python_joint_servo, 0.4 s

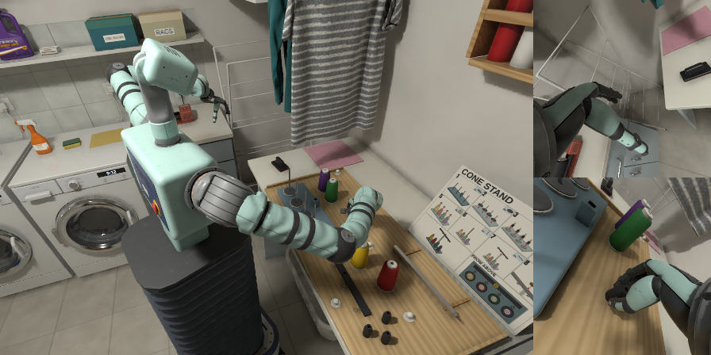R joints 43 44 -46 69 97 -56 -21, 548 -224 34, 0 0 -100, 63 78 0, 17, tips 12 24 105, 20 54 106, 6 53 105. L joints 49 117 -55 127 88 -59 79, 382 442 290, 0 0 -100, -94 -34 0, 81, tips 13 10 103, 18 -89 104, 3 -90 105. Torso joints 362. Base. Camera -172 -702 861, 45 66 -60, 80 -60 -6
right.servo_j([0.750, 0.763, -0.809, 1.206, 1.688, -0.975, -0.364])
right.gripper.move(0.017)
right.move_thumb(0.012, 0.024, 0.105)
right.move_index(0.020, 0.054, 0.106)
right.move_middle(0.006, 0.053, 0.105)
left.servo_j([0.853, 2.044, -0.959, 2.221, 1.535, -1.023, 1.384])
left.gripper.move(0.081)
left.move_thumb(0.013, 0.010, 0.103)
left.move_index(0.018, -0.089, 0.104)
left.move_middle(0.003, -0.090, 0.105)
torso.move(0.362)
base.move(0.000, 0.000, 0.000)

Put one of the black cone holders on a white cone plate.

right.servo_j([0.752, 0.771, -0.809, 1.221, 1.686, -0.979, -0.349])
right.gripper.move(0.002)
right.move_thumb(0.013, 0.031, 0.103)
right.move_index(0.020, 0.049, 0.105)
right.move_middle(0.005, 0.051, 0.104)
